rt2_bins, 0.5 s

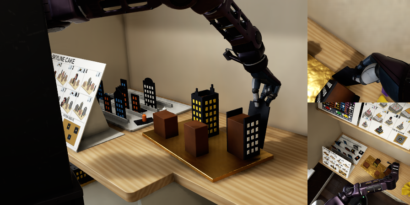R -64 -689 145, -5 22 -97, 1 -97 -22, 0, tips 13 31 105, 21 43 106, 5 45 106, -8 35 50, -18 34 45. Base. Camera -805 -21 486, 87 -39 -31, -43 -90 -8

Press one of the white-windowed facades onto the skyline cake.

0 125 141 131 128 128 128 255 128 128 128 128 128 128 128 128 128 128 128 128 128 128 128 128 128 128
